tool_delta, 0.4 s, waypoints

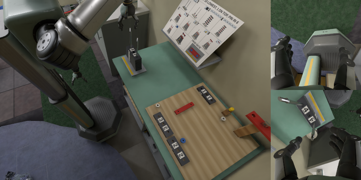R -37 542 828, 1 100 0, -100 1 3, 76, tips 0 -48 145, 23 45 147, 0 46 147, -23 45 147. L -616 1233 828, -9 98 -19, 96 13 24, 126, tips 0 76 145, 23 -74 147, 0 -74 147, -23 -74 147. Base. Camera 1701, 2 86 51, 100 -2 0

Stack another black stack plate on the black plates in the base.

R505492502499500500499t500500500i500500500m500500500r500500500 L496502497500500500500 B501527474
